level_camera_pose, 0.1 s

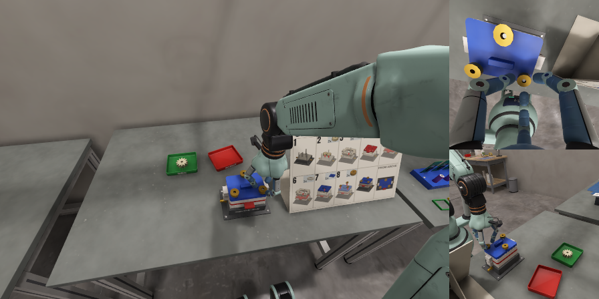R 122 478 325, 0 100 -1, 99 0 -13, 35, tips 0 -25 146, 22 13 147, -22 12 146. Base. Camera 619, 0 70 71, 100 0 0
R531620331500600499599500487035t500500500i500500500m500500500 B500500500

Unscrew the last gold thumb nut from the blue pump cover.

R531621331500600499583500444035i501500499m499500500
